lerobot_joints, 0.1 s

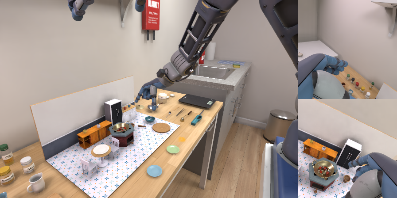R joints -36 34 -49 123 112 37 -78, 712 -96 988, 9 40 -91, 97 -22 0, 61, tips 12 -11 103, 13 89 104, 6 37 62, -8 34 56. L joints 20 -30 8 136 -32 10 109, 564 191 1287, 80 -30 -51, -35 -94 0, 81, tips 13 10 103, 18 -89 104, 3 -89 105, -11 -90 102. Torso joints 556. Camera 361 388 1244, 53 -77 -37, -82 -57 1
{"right_j1.pos": -35.9, "right_j2.pos": 34.5, "right_j3.pos": -48.9, "right_j4.pos": 122.5, "right_j5.pos": 112.4, "right_j6.pos": 36.7, "right_j7.pos": -78.3, "right_grip.pos": 76, "right_thumb_x.pos": 12.3, "right_thumb_y.pos": -10.7, "right_thumb_z.pos": 103.0, "right_index_x.pos": 12.9, "right_index_y.pos": 89.2, "right_index_z.pos": 103.7, "right_middle_x.pos": 5.6, "right_middle_y.pos": 36.7, "right_middle_z.pos": 61.8, "right_ring_x.pos": -8.1, "right_ring_y.pos": 34.0, "right_ring_z.pos": 55.6, "left_j1.pos": 19.7, "left_j2.pos": -30.5, "left_j3.pos": 8.3, "left_j4.pos": 136.2, "left_j5.pos": -32.1, "left_j6.pos": 10.4, "left_j7.pos": 109.0, "left_grip.pos": 100, "left_thumb_x.pos": 12.6, "left_thumb_y.pos": 10.3, "left_thumb_z.pos": 103.3, "left_index_x.pos": 17.8, "left_index_y.pos": -89.0, "left_index_z.pos": 104.3, "left_middle_x.pos": 3.4, "left_middle_y.pos": -89.5, "left_middle_z.pos": 105.3, "left_ring_x.pos": -10.6, "left_ring_y.pos": -90.1, "left_ring_z.pos": 102.1, "t1.pos": 555.9}

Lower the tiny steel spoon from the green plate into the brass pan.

{"done": true}
